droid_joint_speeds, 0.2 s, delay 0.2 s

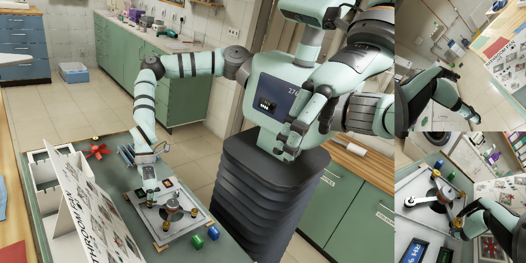R joints 68 54 -88 96 96 -34 -7, 462 -118 902, 0 -2 -100, 38 93 -2, 14, tips 13 22 104, 15 59 105, 6 38 52. L joints 106 74 -62 90 124 -110 76, 511 268 1368, 0 0 -100, -100 0 0, 81, tips 13 10 103, 18 -89 104, 3 -90 105. Torso joints 336. Base. Camera 797 367 1512, -62 -60 -51, -75 65 14

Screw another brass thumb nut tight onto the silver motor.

[0.02, -0.57, 0.33, -0.99, 1.09, -1.81, -1.54, 0.84, 0.000, 0.000, 0.000, 0.000, 0.000, 0.000, 0.000, 0.000, 0.000, -0.01, 0.00, 0.00, 0.00, 0.00, 0.00, -0.01, 0.00, 0.000, 0.000, 0.000, 0.000, 0.000, 0.000, 0.000, 0.000, 0.000, 0.000, 0.000, 0.000, 0.00]
